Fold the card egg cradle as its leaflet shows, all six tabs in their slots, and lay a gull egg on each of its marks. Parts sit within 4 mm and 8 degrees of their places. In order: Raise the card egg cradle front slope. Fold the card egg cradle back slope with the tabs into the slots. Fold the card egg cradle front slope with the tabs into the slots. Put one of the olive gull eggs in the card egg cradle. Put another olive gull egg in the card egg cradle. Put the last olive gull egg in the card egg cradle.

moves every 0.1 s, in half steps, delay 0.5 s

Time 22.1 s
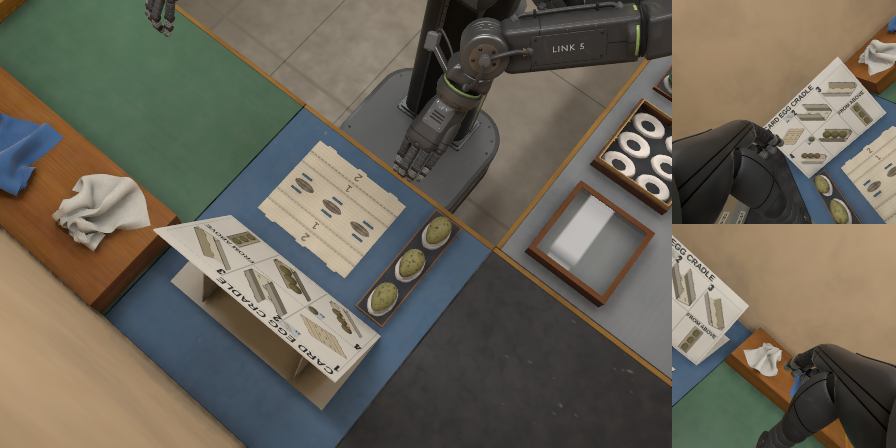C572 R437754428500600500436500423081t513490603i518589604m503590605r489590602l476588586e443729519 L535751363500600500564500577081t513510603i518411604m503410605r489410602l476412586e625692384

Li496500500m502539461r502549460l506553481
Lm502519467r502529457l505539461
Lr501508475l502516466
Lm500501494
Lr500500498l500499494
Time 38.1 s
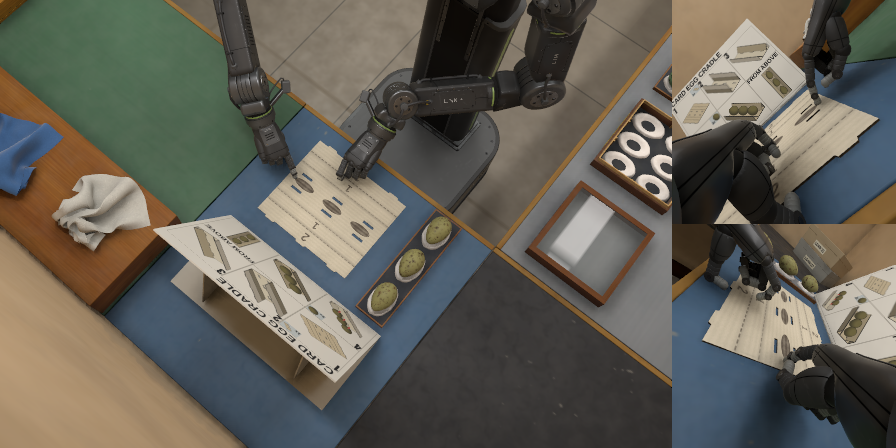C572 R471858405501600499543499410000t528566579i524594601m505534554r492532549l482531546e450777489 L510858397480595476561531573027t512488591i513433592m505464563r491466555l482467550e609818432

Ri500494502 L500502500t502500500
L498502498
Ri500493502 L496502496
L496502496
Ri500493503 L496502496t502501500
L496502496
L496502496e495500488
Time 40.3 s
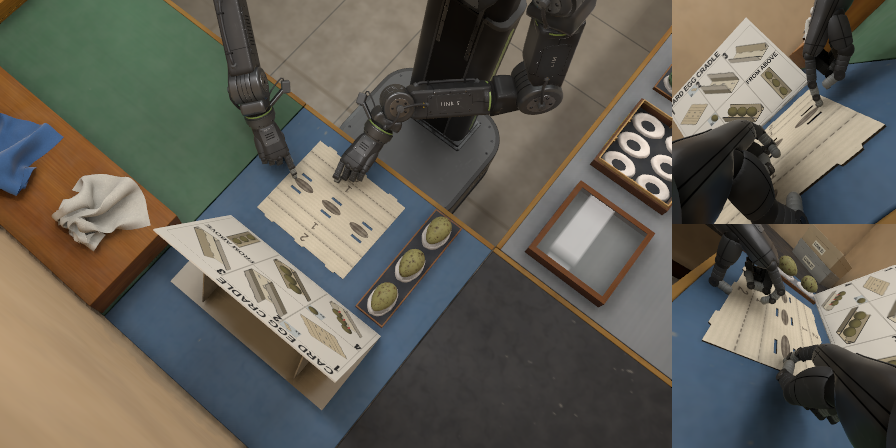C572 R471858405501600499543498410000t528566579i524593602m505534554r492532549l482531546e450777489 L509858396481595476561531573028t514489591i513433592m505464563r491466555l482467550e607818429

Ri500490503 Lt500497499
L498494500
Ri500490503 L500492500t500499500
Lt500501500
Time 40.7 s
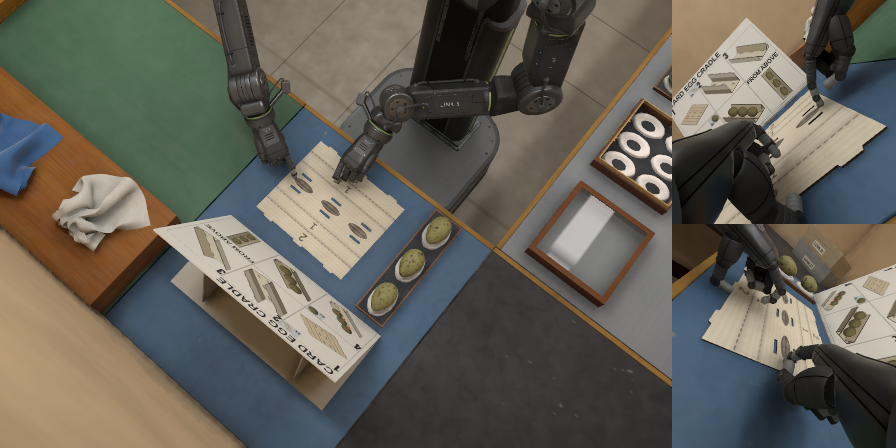C572 R471858405501600498543498410000t528566579i524593601m505534554r492532549l482531546e450777489 L509858395480595476561531573028t513489591i513433592m505464563r491466555l482467550e607818429

hold
Ri500490503 Lt500501500
hold
hold
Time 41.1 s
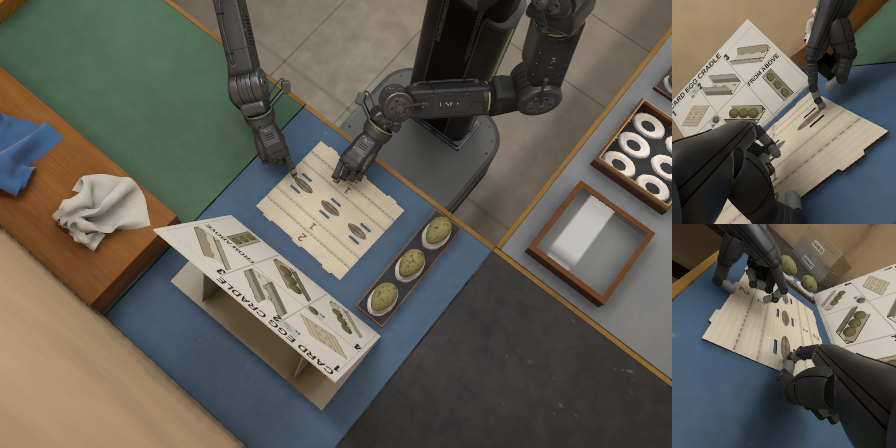C572 R471858405501600499542498409000t528566579i524592602m505534554r492532549l482531546e450777489 L508856395480595476561531573025t513486590i513433592m505464563r491466555l482467550e607818429

L502492508
L503486512
Ri501490504 L503484512
L504490508
hold
Ri501491503
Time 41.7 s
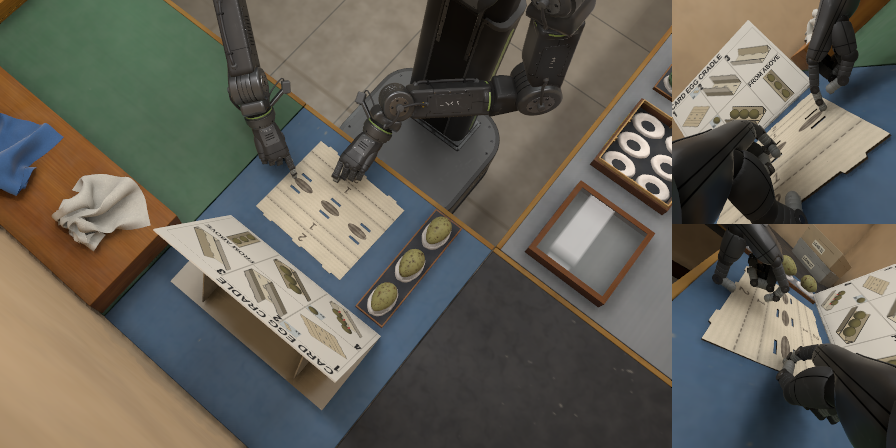C572 R471857405501600499542498409000t528566579i524592602m505534554r492532549l482531546e450777489 L508856395480595476561531573027t513488591i513433592m505464563r491466555l482467550e607818429

hold
Ri500491503
Ri500492502 Lt500503500i500497500
Lt500508506i500492506
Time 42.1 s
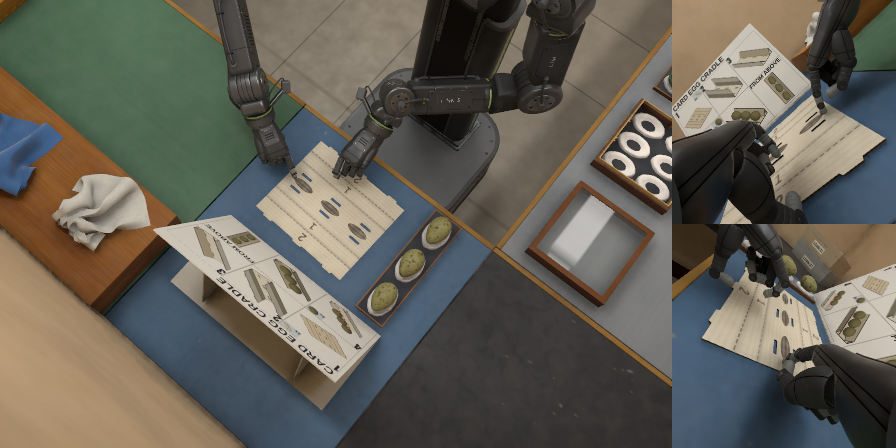C572 R471857405501600499542498409000t528566579i524592603m505534554r492532549l482531546e450777489 L508854397480595476561531573027t513488591i513433592m505464563r491466555l482467550e607818430

hold
Li500496504
Ri500492502
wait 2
R502508504 L500498500t500504505i500494507
R502510504 L498498498t500509508i500491508
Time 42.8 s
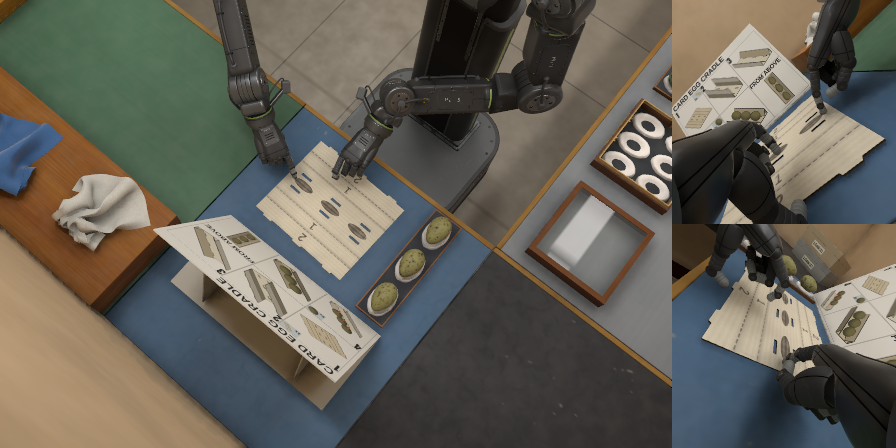C572 R471857405501600499542498409000t528566579i524592602m505534554r492532549l482531546e450777489 L508854397480595476561531573038t513496597i513425597m505464563r491466555l482467550e607818430

L494498496t500513505i500488504
R502512504 L494500494t500510502
L494502494t501509499i500496499
L494502494t501509498
Ri501491502 L494502494t500508497
L492500494t500507497
L492500494t500506498e493498486
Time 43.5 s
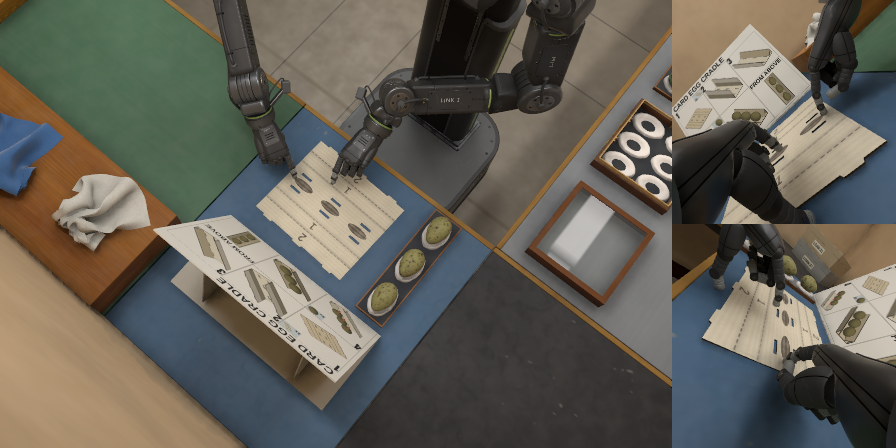C572 R471858405501600498542498409000t528566579i524592602m505534554r492532549l482531546e450777489 L508853396480595476561531573052t513503604i513413604m505464563r491466555l482467550e607818429

L494500494e493498480
Lt502501500e495498480
Lt501498500
Ri500491503
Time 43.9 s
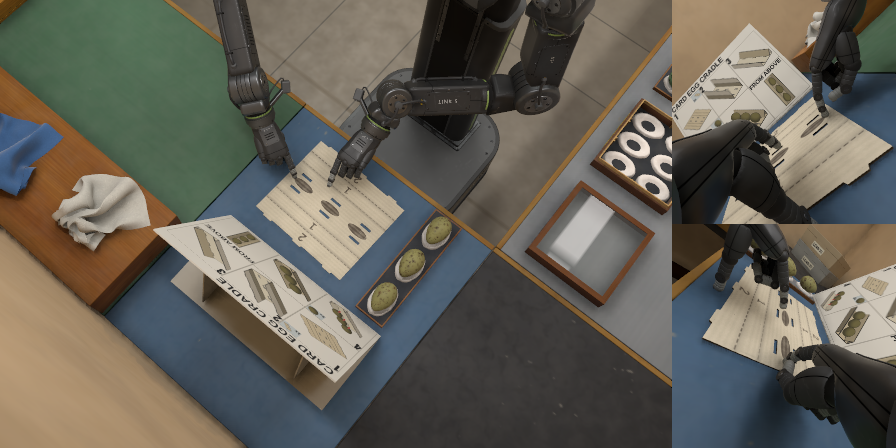C572 R471858405501600498542498409000t528566579i524592602m505534554r492532549l482531546e450777489 L507853395480595476561531573059t513509604i513411604m505464563r491466555l482467550e606818429

L500498500t500496501
Lt500496502
Ri500490503
Lt499499501
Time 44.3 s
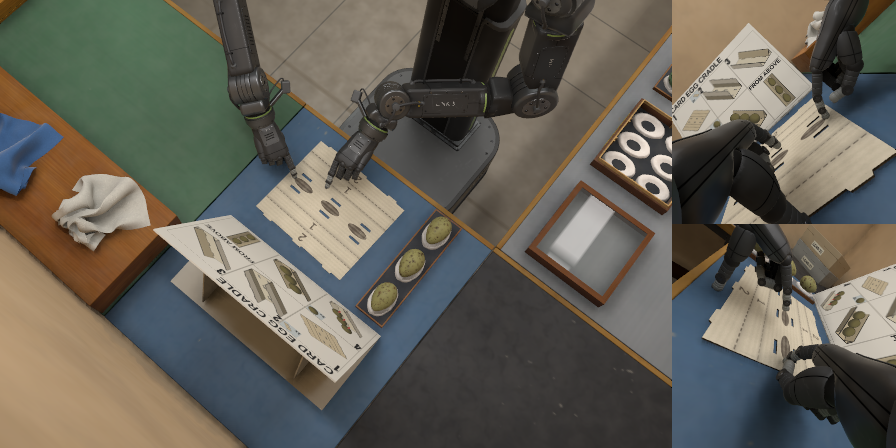C572 R471858405501600498542498409000t528566579i524592601m505534554r492532549l482531546e450777489 L506854394480595476561531573065t513515602i513411604m505464563r491466555l482467550e605818426

hold
Ri500489504
hold
hold
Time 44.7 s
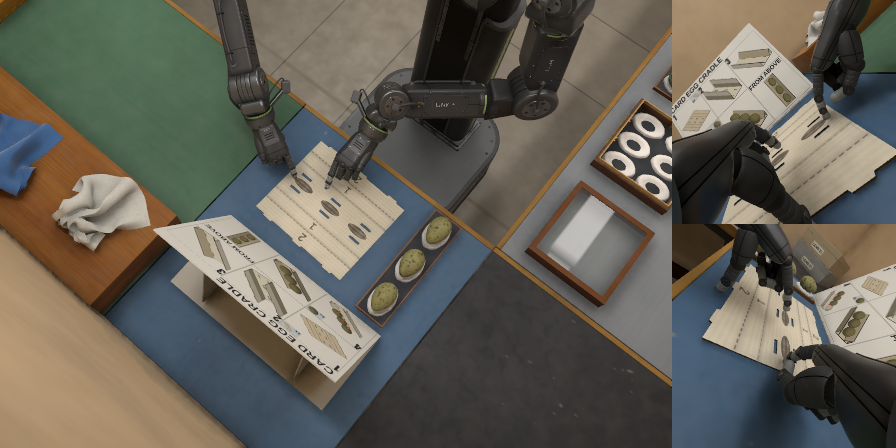C572 R471858405501600498542498409000t528566579i524593601m505534554r492532549l482531546e450777489 L506853394480595476561531573061t513511603i513411604m505464563r491466555l482467550e605818426

Ri500490503 L500502500
hold
L498502498
L498504496
hold
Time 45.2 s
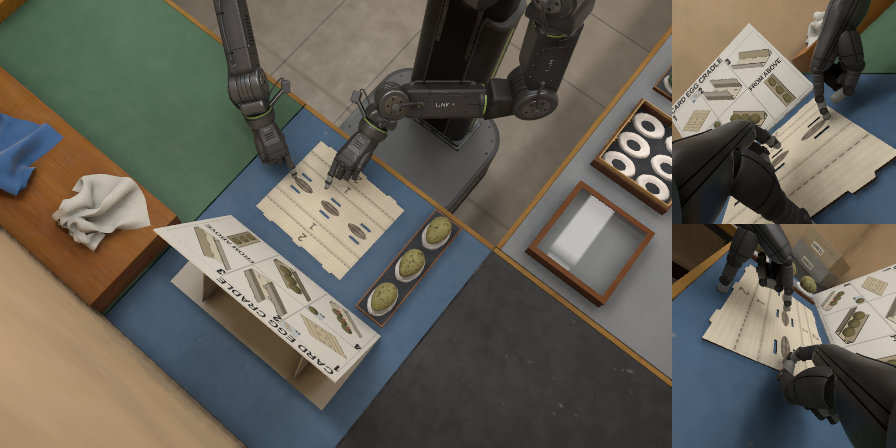C572 R471858405501600498542498409000t528566579i524592602m505534554r492532549l482531546e450777489 L506853394480595476561531573061t513510603i513411604m505464563r491466555l482467550e605818426

L500504496
Ri501491502 L498504496
L498504496t501498501
L496504496t501497501
hold
L498500496t501495502
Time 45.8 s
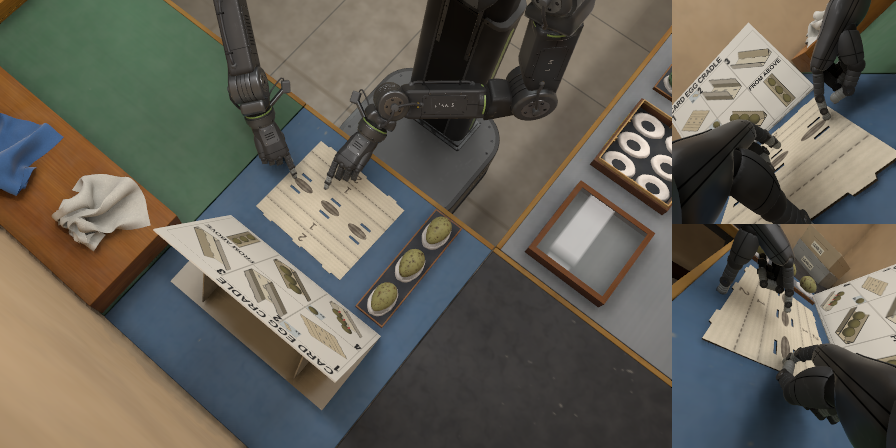C572 R471858405501600498542498409000t528566579i524592602m505534554r492532549l482531546e450777489 L505853394480595476561531573062t512512603i513411604m505464563r491466555l482467550e604818426

L498498496
L498494496
L500494496t501495501
L500492498t501497501
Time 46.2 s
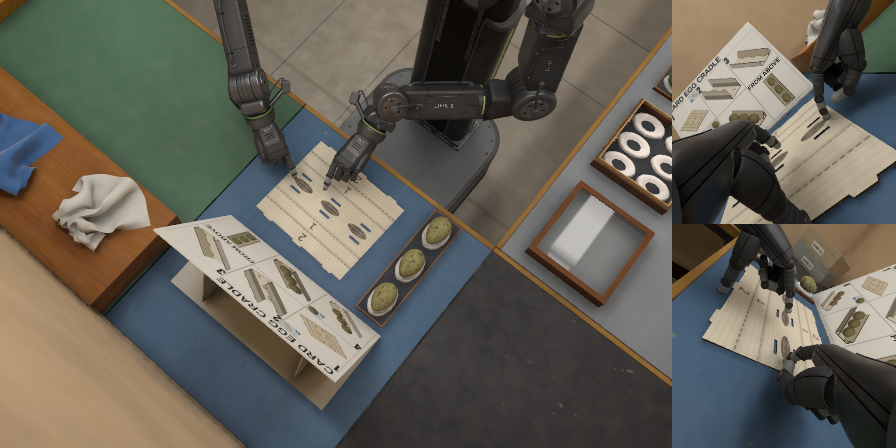C572 R471858405501600498542498409000t528566579i524592602m505534554r492532549l482531546e450777489 L505854394481595477561530573063t512513602i513411604m505464563r491466555l482467550e603818425

L502490498t501497501
Ri500490503 L500488498
L500488498t500499500
L498488498t499502499
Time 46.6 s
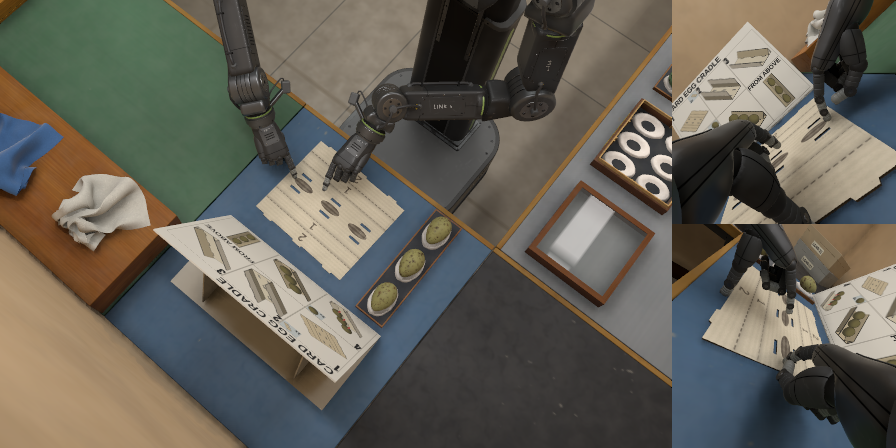C572 R471858405501600498542498409000t528566579i524592602m505534554r492532549l482531546e450777489 L504853393481595476561531573060t513510603i513411604m505464563r491466555l482467550e603818425

L498486496t499503499
L500486496
L502486496
L502486498
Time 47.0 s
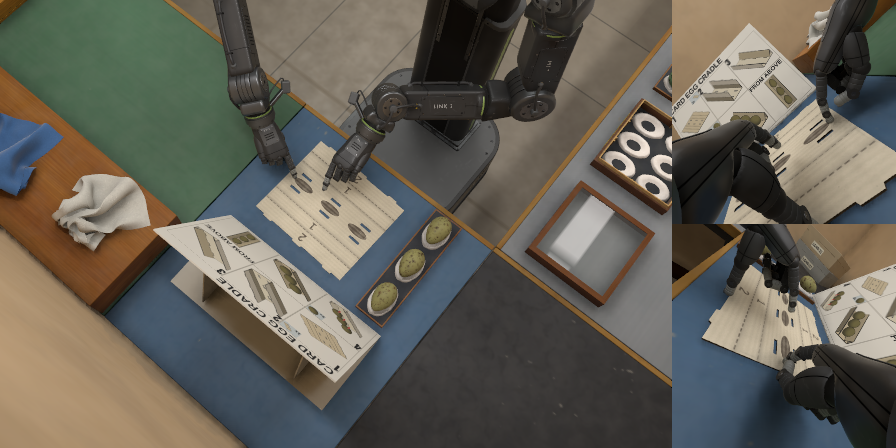C572 R471858405501600498542498409000t528566579i524592602m505534554r492532549l482531546e450777489 L504852393480595476561531573058t514508604i513411604m505464563r491466555l482467550e603818425

Ri500491504 L500486498
hold
hold
hold
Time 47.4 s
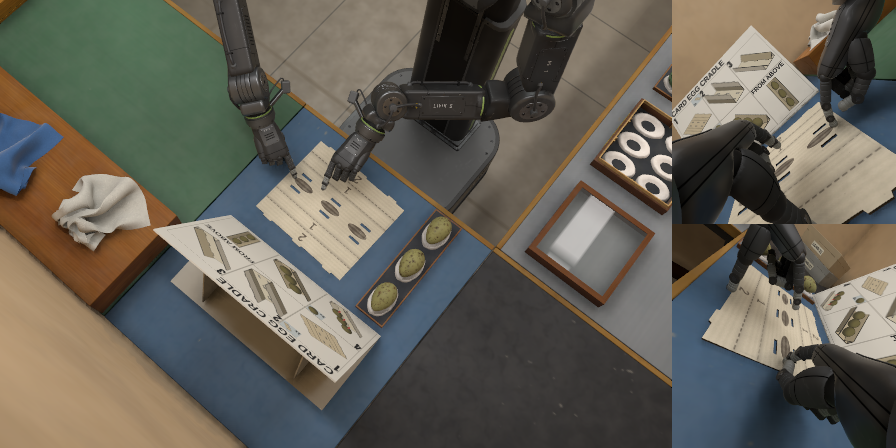C572 R471858405501600498542498409000t528566579i524592602m505534554r492532549l482531546e450777489 L504850392480595476561531573061t513510603i513411604m505464563r491466555l482467550e603818424

Ri501492503
hold
Ri500491502
Ri500492502
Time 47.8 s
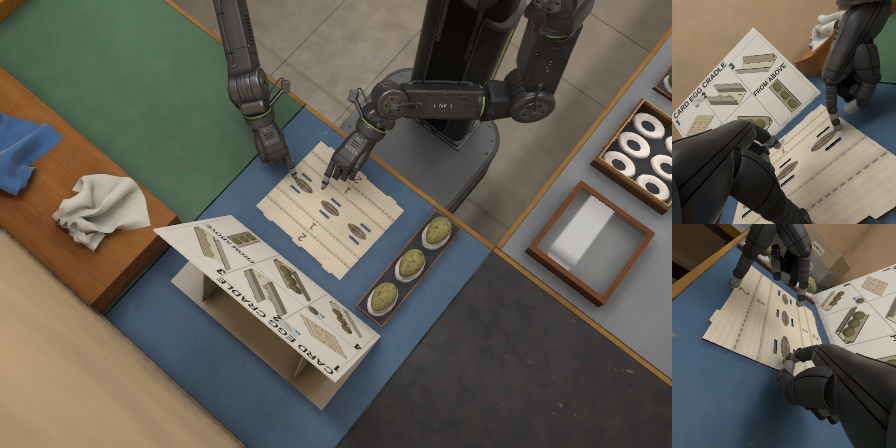C572 R471858405501600498542498409000t528566579i524592603m505534554r492532549l482531546e450777489 L504848392480595476561531573061t513510603i513411604m505464563r491466555l482467550e603818424

hold
Ri500493502
hold
Ri500493501
hold
Ri500491502
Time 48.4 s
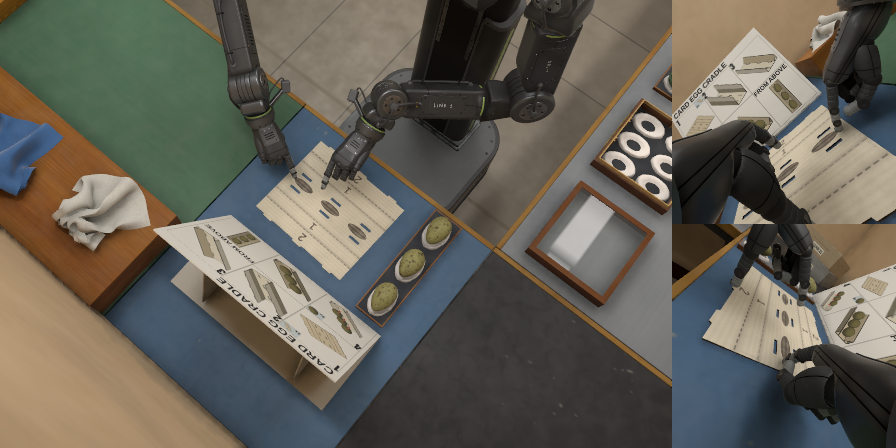C572 R471858405501600498542498409000t528566579i524592603m505534554r492532549l482531546e450777489 L504848392480595476561531573061t513510603i513411604m505464563r491466555l482467550e603818424

Ri500490502
Ri500491502
hold
Ri500493503
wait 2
Ri500491503
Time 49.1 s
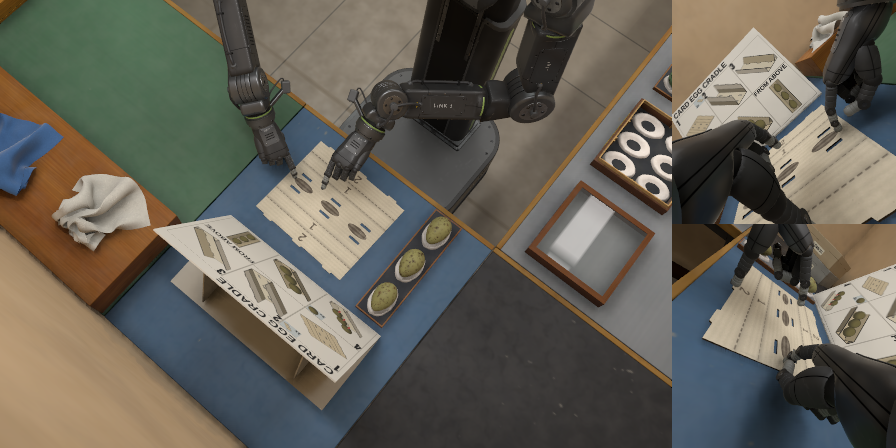C572 R471858405501600498542498409000t528566579i524593601m505534554r492532549l482531546e450777489 L504848392480595476561531573061t513510603i513411604m505464563r491466555l482467550e603818424

Ri500489504
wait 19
Ri500490502
hold
hold
Ri499489503
Ri500490503
hold
hold
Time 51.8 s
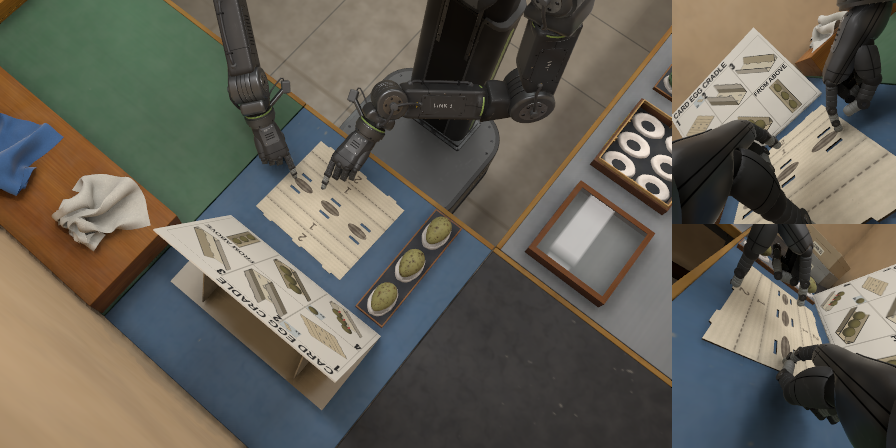C572 R471858405501600498542498409000t528566579i524592602m505534554r492532549l482531546e450777489 L504848392480595476561531573061t513510603i513411604m505464563r491466555l482467550e603818424

hold
Ri500490504
hold
Ri499489504
hold
Ri500490503
hold
hold
hold
hold
Ri500491502
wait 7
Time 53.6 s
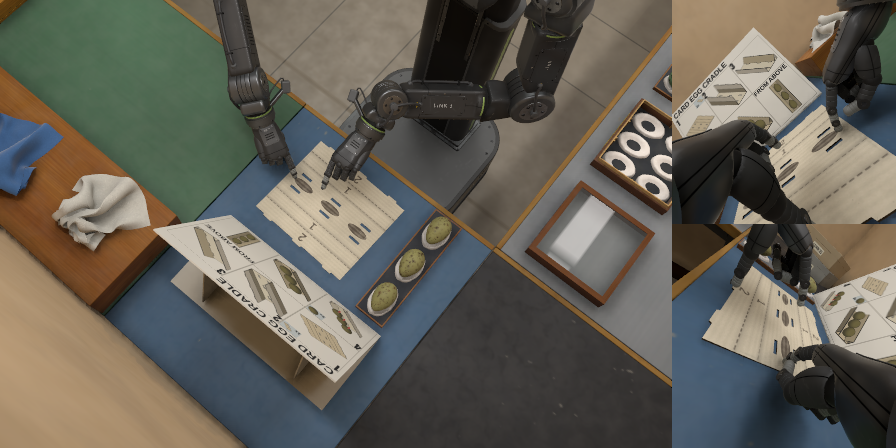C572 R471858405501600498543498410000t528566579i524592602m505534554r492532549l482531546e450777489 L504848392480595476561531573061t513510603i513411604m505464563r491466555l482467550e603818424

hold
hold
hold
Ri499490503
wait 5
Ri500490504
hold
hold
hold
Ri500489503
hold
hold
hold
Ri500490502
hold
Ri500491502
hold
hold
